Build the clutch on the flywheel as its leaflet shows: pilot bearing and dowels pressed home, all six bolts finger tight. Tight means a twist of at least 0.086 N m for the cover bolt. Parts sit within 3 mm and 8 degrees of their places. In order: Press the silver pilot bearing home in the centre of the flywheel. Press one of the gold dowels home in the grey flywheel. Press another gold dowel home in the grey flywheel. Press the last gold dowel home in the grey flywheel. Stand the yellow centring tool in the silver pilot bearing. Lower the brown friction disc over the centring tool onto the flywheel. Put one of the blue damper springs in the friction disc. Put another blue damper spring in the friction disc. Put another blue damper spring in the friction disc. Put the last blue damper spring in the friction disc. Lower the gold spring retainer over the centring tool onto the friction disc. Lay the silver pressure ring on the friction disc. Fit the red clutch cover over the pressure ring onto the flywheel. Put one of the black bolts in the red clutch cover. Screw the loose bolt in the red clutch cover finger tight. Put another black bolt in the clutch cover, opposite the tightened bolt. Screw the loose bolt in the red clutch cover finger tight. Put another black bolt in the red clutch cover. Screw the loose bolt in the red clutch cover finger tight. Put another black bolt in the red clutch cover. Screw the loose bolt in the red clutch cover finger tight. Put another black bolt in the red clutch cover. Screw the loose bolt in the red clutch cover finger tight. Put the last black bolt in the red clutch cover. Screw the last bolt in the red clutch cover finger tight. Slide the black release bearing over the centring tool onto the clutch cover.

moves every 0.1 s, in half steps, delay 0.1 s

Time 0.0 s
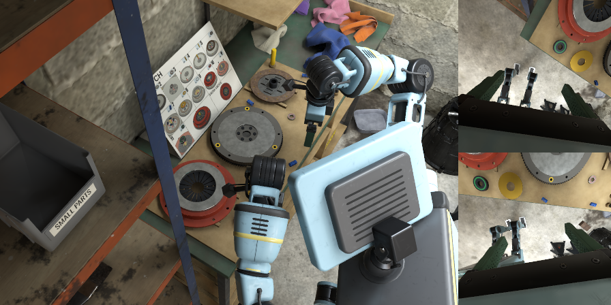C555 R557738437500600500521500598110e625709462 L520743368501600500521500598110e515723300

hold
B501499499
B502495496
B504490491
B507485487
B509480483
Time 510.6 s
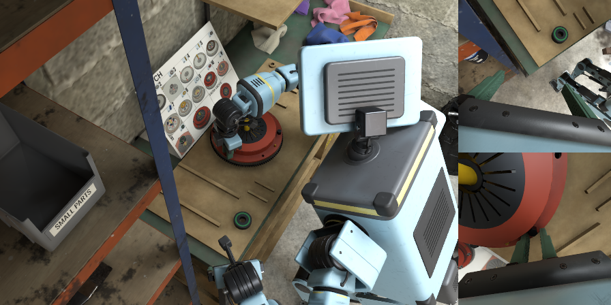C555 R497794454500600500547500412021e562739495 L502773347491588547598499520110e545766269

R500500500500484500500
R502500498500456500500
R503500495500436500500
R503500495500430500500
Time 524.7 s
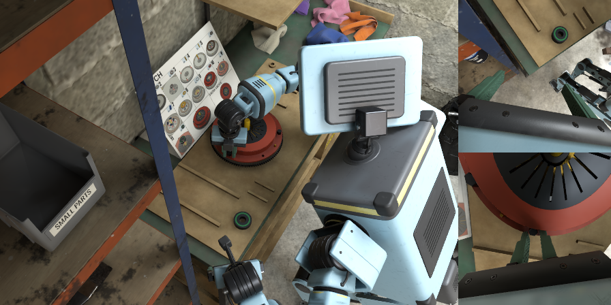C555 R498794452500600501600500494021e562742496 L502773347491588547598499520110e545766268

hold
hold
R500500500500500500479
hold
hold
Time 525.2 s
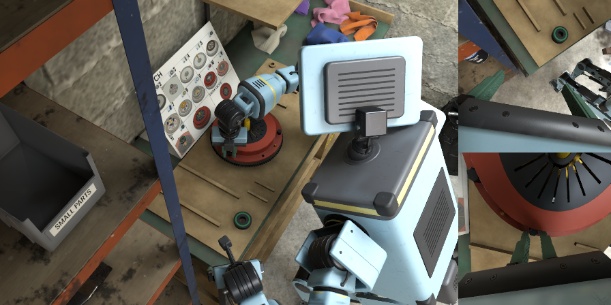C555 R498795452500600501600500497017e562742496 L502773347491588547598499520110e545766268

hold
R500500500500510500500
R498500500500524500500e500492498 Le498500500
R498500500500534500500e499490496
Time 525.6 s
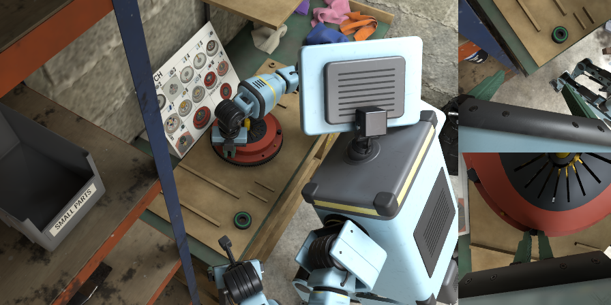C555 R498795452500600501600500495014e562742496 L502773347491588547598499520110e545766268

R498500500500538500500
R500500502500538500500
R500500502500534500500
R500500502500530500500
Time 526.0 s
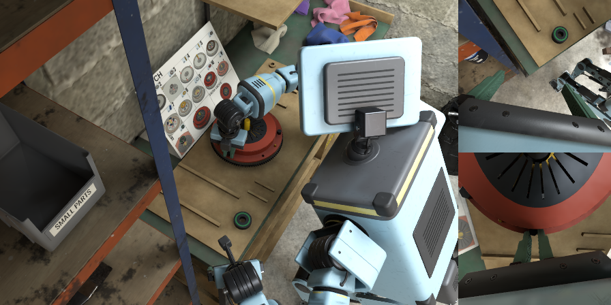C555 R498795452500600501595500470014e562740496 L502773347491588547598499520110e545766268

R500500500500526498500
R500500500500520498500
hold
hold
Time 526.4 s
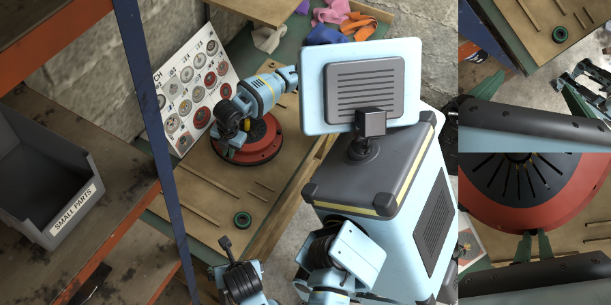C555 R498795453501600500588500453014e562740495 L502773347491588547598499520110e545766268

R502500502500502500514
R502500502500502500506
hold
hold
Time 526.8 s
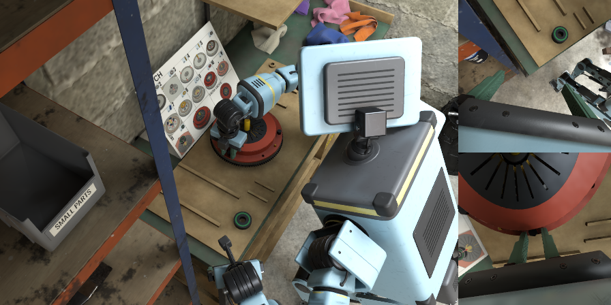C555 R498795453500600500588500452021e562740496 L502773347491588547598499520110e545766268

hold
hold
R500488500500500500505
R500474500500500500504
R504462501500498500500
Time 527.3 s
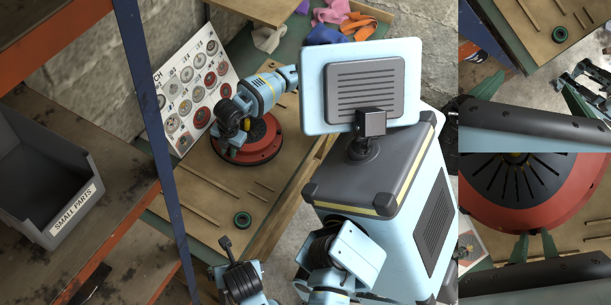C555 R498793453500600500587500451025e562740496 L502773347491588547598499520110e545766268

R515460505500494500500
R540470514500484500500
R563484526500476500500
R575496537500470500500
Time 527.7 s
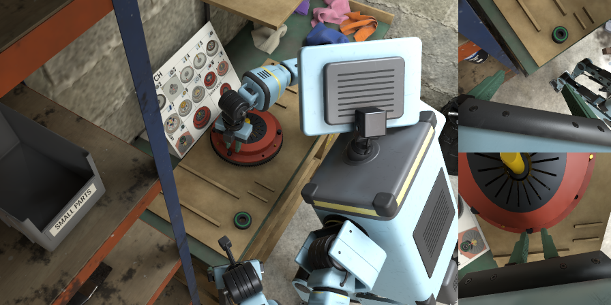C555 R504786455500600500591500459024e565736499 L502773347491588547598499520110e545766268

R581498544500468500500
R578502551500466498500e563500568
R576504558500466498500e567502566
R574502562500464498500e570506563
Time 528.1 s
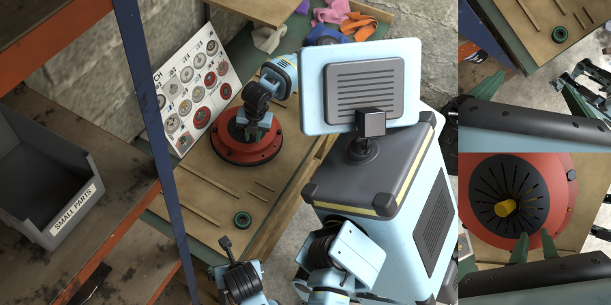C555 R520786464500600500598500482024e577736513 L502773347491588547598499520110e545766268

R574500562500464500500
R576504562500466498500
R574500562500466498500
R572500562500466498500
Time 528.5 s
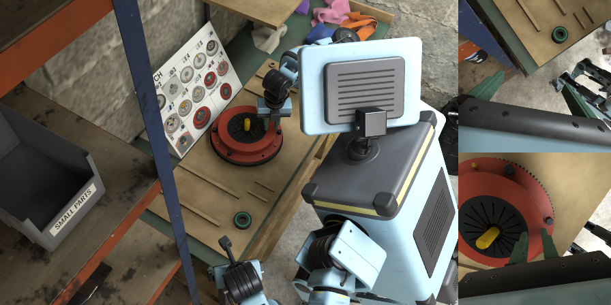C555 R536786477500600500600500507024e593738526 L502773347491588547598499520110e545766268

R573502564500466500500
R574502562500466500500e595512533
R576502562502466498500e596510527
R576502560502466498500e596514521
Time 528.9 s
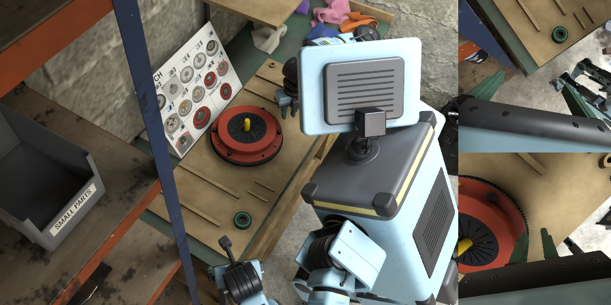C555 R553786491499600500594501533024e613741535 L502773347491588547598499520110e545766268

R572504559500466500500e597518514
R574506560500466500500e602522509
R574506562500466498500e598522502
R577508564500466498500e603522495
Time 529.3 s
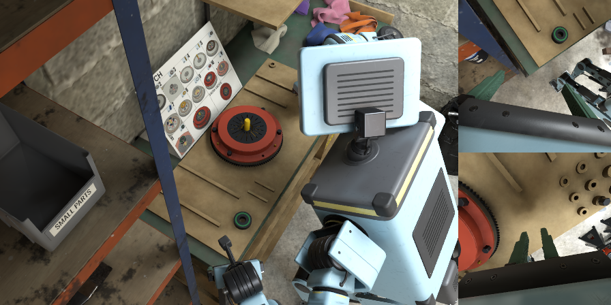C555 R569787503499600500583501555024e635745538 L502773347491588547598499520110e545766269

R577508564502466500500
R572504562502466500500
R570504561500466498500
R565506556500470498500
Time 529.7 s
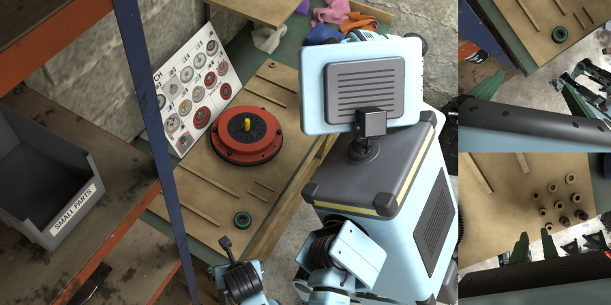C555 R585789517499600500567500575024e656750535 L502773347491588547598499520110e545766268

R555508548502476500500
R538514535502484500500
R523522524500490500500
R511526514
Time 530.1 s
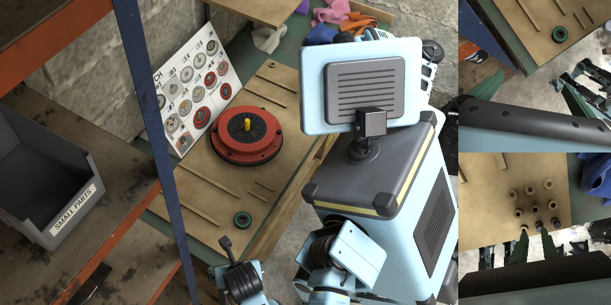C555 R596791526500600500554500584024e670753530 L502773347491588547598499520110e545766268

R506524509
R503514504
hold
hold
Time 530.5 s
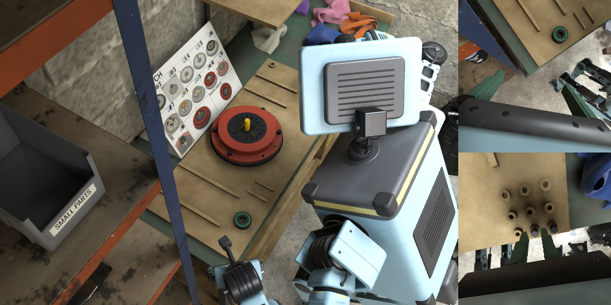C555 R597795527499600500553500585024e673754528 L502773347491588547598499520110e545766268

R498510500
R498520498
R500524498
R500520498
R500512500
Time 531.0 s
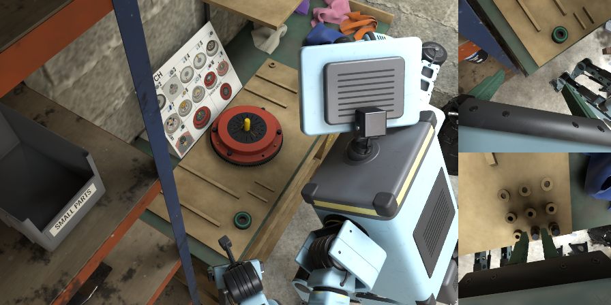C555 R596798527500600500553500585024e673754528 L502773347491588547598499520110e545766268

hold
hold
R500500498500498500476
hold
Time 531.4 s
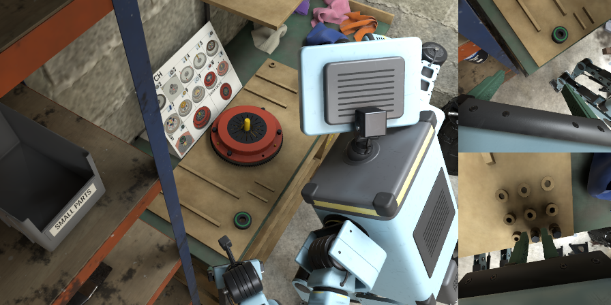C555 R596800527499600500553500585024e673754528 L502773347491588547598499520110e545766268

hold
hold
hold
hold
R498488500
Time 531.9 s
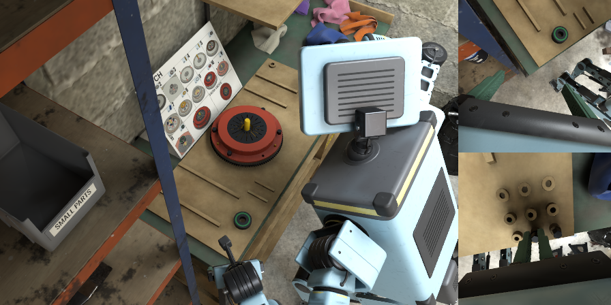C555 R596800527500600500553500585014e673754528 L502773347491588547598499520110e545766268

R498476500
R493468497
R488466492
R472468481
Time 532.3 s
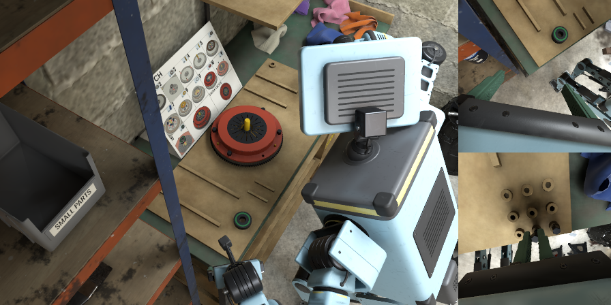C555 R595795526499600500553500585014e672754529 L502773347491588547598499520110e545766268

R455472471
R440468459
R433462455e416474526 Le498500500
R427464452e408468521
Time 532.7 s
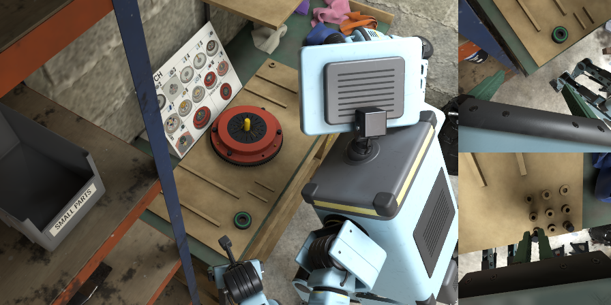C555 R585788520500600500553500585014e661752534 L502773347491588547598499520110e545766268

R423470453e403470516
R421482455e404476510
R422490457
R420492458
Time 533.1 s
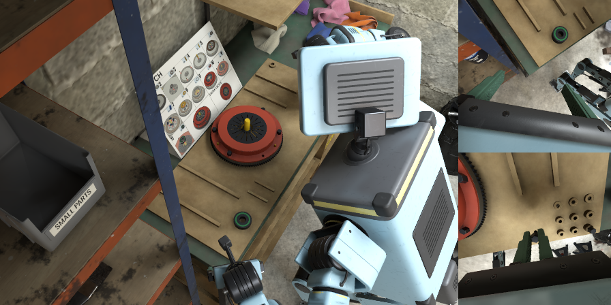C555 R569783510500600500553500585014e641746537 L502773347491588546598499520110e545766268

R419492456
R419494456
R419496456e410484482
R416496460e411482476 Le500500500
